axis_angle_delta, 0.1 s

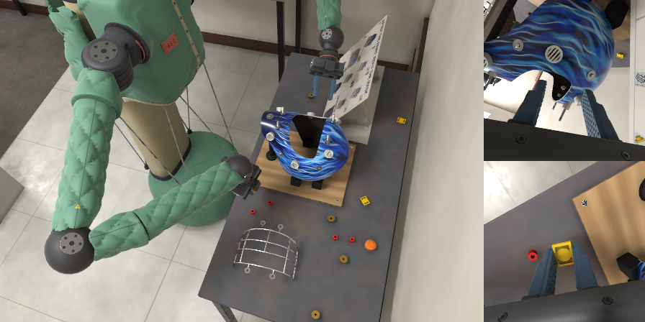R 522 -266 806, 4 23 -97, 12 97 23, 21. L 636 104 941, 19 -89 -41, 92 31 -25, 46. Base. Camera 881 -821 2044, -30 44 -85, 90 43 -10

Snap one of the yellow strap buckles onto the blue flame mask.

right position: 0.2 -0.2 2.7; rotation: 0.80 0.04 -0.60 12.4; gripper: 0.0
left position: 2.3 0.8 2.1; rotation: 0.48 -0.79 -0.38 20.6
base: 0.0 0.0 0.0
